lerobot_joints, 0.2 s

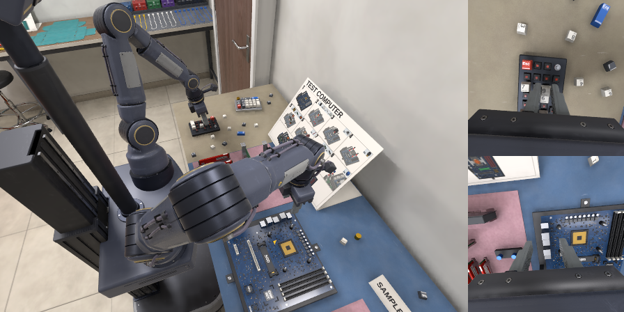R joints 11 26 25 98 -33 66 29, 461 -198 132, 0 0 -100, -2 -100 0, 47. L joints 22 6 -8 128 -22 27 -15, 330 366 52, 19 0 -98, -1 -100 0, 18. Torso joints 505. Base. Camera 189 -512 770, 20 64 -74, 95 -32 -2
{"right_j1.pos": 11.0, "right_j2.pos": 26.2, "right_j3.pos": 24.6, "right_j4.pos": 98.2, "right_j5.pos": -33.3, "right_j6.pos": 66.0, "right_j7.pos": 28.6, "right_grip.pos": 42, "left_j1.pos": 22.4, "left_j2.pos": 6.4, "left_j3.pos": -8.3, "left_j4.pos": 128.0, "left_j5.pos": -22.4, "left_j6.pos": 27.3, "left_j7.pos": -14.8, "left_grip.pos": 16, "t1.pos": 505.4, "forward.pos": 0.0, "left.pos": 0.0, "turn_left.pos": 0.0}

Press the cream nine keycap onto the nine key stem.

{"right_j1.pos": 11.0, "right_j2.pos": 26.2, "right_j3.pos": 24.6, "right_j4.pos": 98.2, "right_j5.pos": -33.3, "right_j6.pos": 66.0, "right_j7.pos": 28.7, "right_grip.pos": 42, "left_j1.pos": 22.4, "left_j2.pos": 6.7, "left_j3.pos": -8.4, "left_j4.pos": 128.0, "left_j5.pos": -22.7, "left_j6.pos": 27.1, "left_j7.pos": -14.7, "left_grip.pos": 14, "t1.pos": 505.4, "forward.pos": 0.0, "left.pos": 0.0, "turn_left.pos": 0.0}
